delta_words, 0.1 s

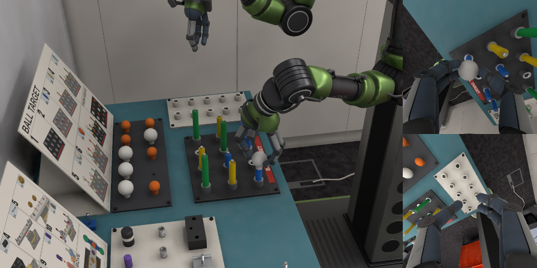R -36 638 1334, 0 100 0, 34 0 94, 26, tips 0 -22 146, 12 21 147, -12 21 147. L 109 754 939, -1 100 -1, -90 0 44, 29, tips 0 22 144, 12 -23 145, -12 -24 145. Base. Camera 843, -2 59 81, 100 4 0

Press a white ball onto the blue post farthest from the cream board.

R left 1 near 1 tipaway 0t500500500i500500500m500500500 L right 1 down 9 away 1 tipaway 0 close 15t500484495i500513497m500514497 B500500500
